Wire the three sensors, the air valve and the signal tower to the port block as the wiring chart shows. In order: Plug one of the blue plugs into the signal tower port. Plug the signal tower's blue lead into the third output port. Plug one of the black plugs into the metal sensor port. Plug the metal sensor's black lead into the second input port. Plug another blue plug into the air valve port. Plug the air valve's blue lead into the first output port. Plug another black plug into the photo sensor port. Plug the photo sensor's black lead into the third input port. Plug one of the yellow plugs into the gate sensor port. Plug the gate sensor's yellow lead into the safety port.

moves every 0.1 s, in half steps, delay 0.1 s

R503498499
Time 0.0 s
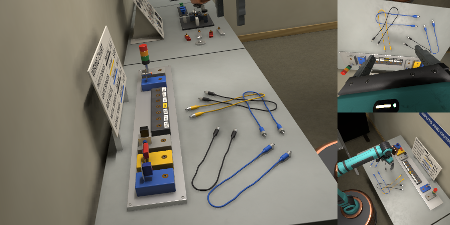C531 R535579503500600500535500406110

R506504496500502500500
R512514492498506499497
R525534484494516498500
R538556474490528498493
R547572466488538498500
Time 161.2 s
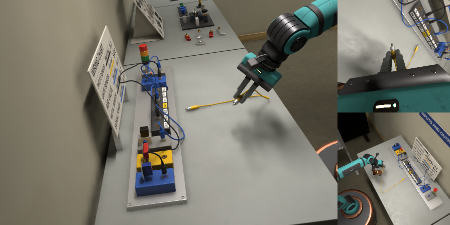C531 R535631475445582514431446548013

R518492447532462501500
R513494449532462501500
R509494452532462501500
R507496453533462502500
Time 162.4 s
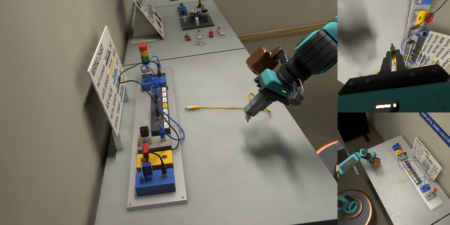C531 R537629451432571518428440466013

R479498464533464504500
R477500466535464504500
R472500466535464504500
R471502470534464506500
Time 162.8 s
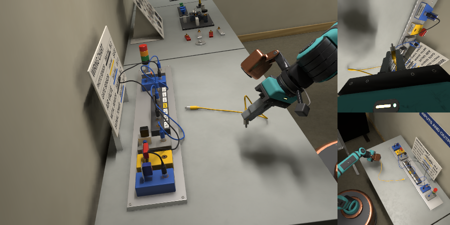C531 R533630446428567517438448442013

R467502473534464506500
R462502475534464506500
R457502478535464504500
R452502480535464504500
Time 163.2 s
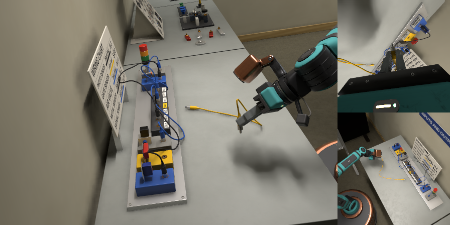C531 R529630442423562515450457424013

R448504480534466506500
R442506483534466506500
R437506485533466508500
R431506489533466508500
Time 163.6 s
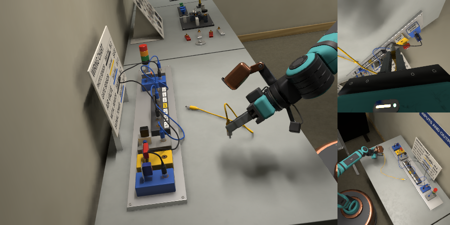C531 R519631438419557511469474408013

R425506489535464509500
R417508493535466509500
R410510496533468508500
R403512502523476507500
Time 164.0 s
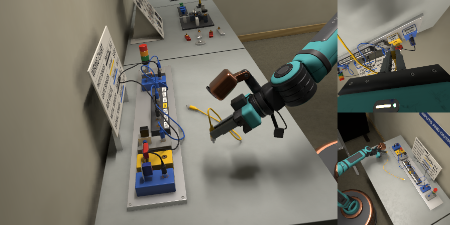C531 R509632437415553507486489402013

R398514509514486503500
R396514515
R400516516
R407514514
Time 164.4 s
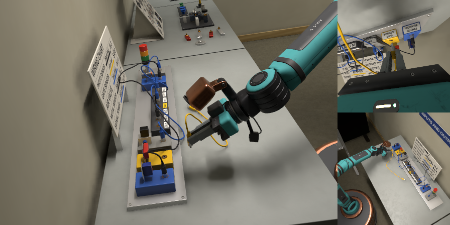C531 R493635437414551503496500400013

R419514512
R437512508
R457508505
R477504504
